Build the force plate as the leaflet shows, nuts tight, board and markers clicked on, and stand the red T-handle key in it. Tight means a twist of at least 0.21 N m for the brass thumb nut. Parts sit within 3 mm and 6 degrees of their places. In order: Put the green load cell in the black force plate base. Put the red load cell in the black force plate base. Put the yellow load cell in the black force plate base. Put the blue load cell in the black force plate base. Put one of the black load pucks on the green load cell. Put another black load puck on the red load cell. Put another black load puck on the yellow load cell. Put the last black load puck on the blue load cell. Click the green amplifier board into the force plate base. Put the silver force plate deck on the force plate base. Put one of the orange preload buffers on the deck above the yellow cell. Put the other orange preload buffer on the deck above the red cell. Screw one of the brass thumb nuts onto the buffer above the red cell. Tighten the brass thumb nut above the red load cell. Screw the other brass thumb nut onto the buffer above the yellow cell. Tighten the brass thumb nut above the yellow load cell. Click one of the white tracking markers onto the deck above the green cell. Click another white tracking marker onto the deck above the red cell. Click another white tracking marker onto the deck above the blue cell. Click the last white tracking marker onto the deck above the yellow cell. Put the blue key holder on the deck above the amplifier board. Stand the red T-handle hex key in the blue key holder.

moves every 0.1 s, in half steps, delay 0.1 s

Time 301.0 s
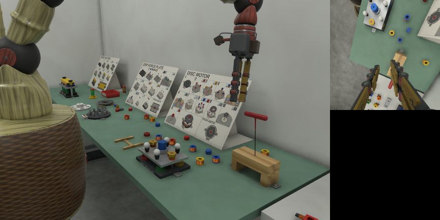C516 R555551448487598484558520579030e465444456

R553506483496534501500
R540512488496526501500
R529516491496518501500
R516516496498510500500
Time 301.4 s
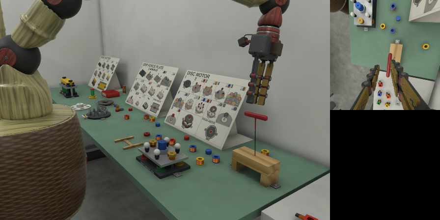C516 R568553445481597485575524562030e477458454

R506514499500506500500
R498508500
hold
hold
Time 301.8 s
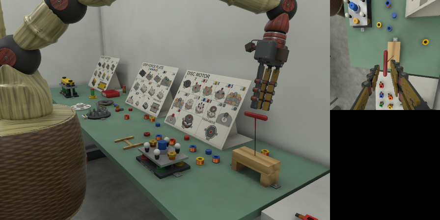C516 R570556444480597486578525557030e481463454

hold
hold
R497496503
hold
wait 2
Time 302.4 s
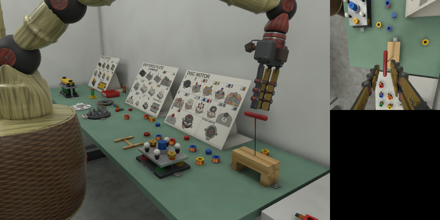C516 R570556444480597486578525558030e481463454

R494500501500500498500
R494506501499502496500
R492510502499506494500
R490510502498508492500
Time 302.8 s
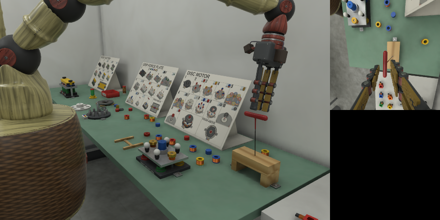C516 R570558444481597485579524557030e480462454

R490514502500508492500
R488520501501508494500
R491520498
R496516499
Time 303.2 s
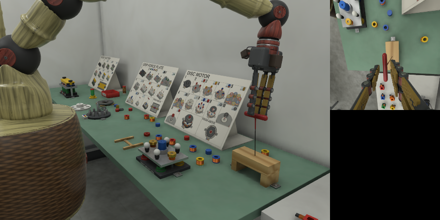C516 R568562444485598486583520552030e478459454

R498508499
R496500501
hold
R494496501500500498470
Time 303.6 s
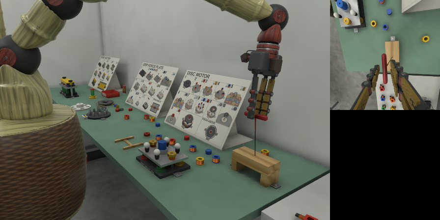C516 R568564444485598486583520552030e478460454

R496496501
hold
hold
hold
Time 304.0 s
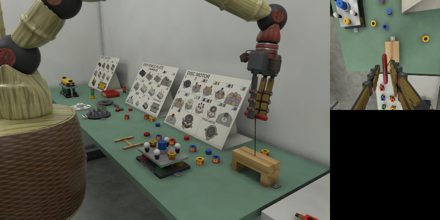C516 R568564444486598486583520552024e478460454

hold
hold
hold
hold
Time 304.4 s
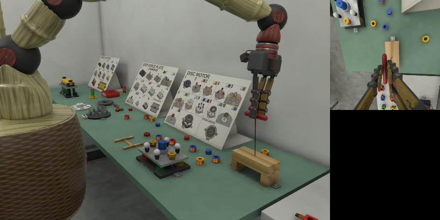C516 R568564444486598486583520552011e478460454

hold
hold
hold
R496486501
R496474501
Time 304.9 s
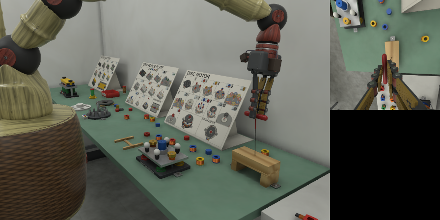C516 R568564444486598486583519552011e478459454

R496460501
R494454499
R494452499499500502500
R492452502
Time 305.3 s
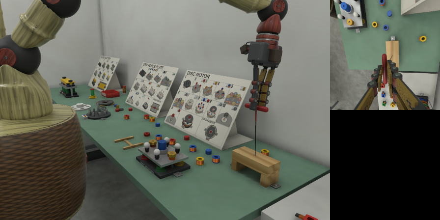C516 R568556444486598486583519552011e476457454

R477454508
R456458515
R429462521
R408466529
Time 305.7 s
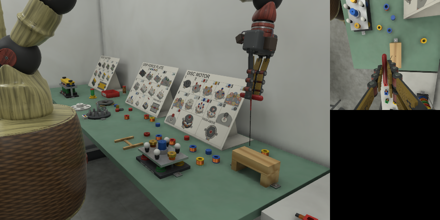C516 R562548446486598485583520552011e471450455

R396470531
R393476532502500501500
R393480532
R393484532
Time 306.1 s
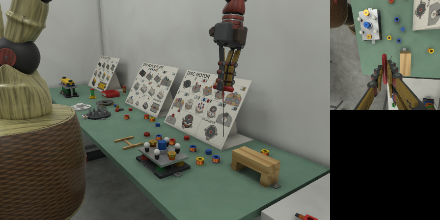C516 R541543452486598486583519552011e455435457

R391486533501500504500
R391488533
R391490533
R392494530
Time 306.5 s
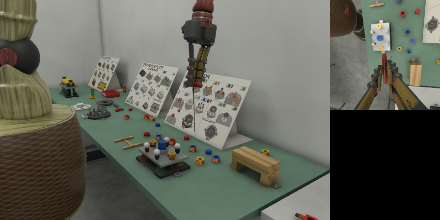C516 R519541458486598486583520552011e437425459

R404496528
R419498524
R443500518503500503500
R460504512
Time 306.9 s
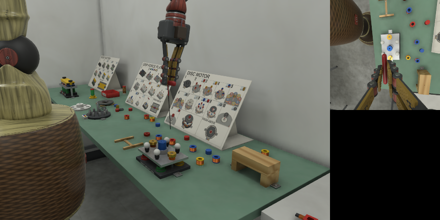C516 R500540463486598486583520552011e421419460

R471506507
R479508505
R486510503
R492510500
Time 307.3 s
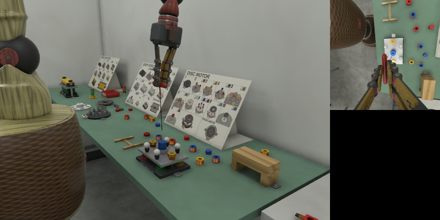C516 R495542465484598487583520553011e418418460

R498506499
hold
hold
hold
hold
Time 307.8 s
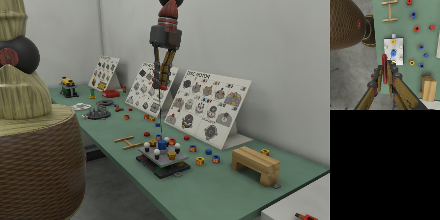C516 R494544465484598487583520553011e418418460

hold
R498498499
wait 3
R498502499
R500508500
R500520502
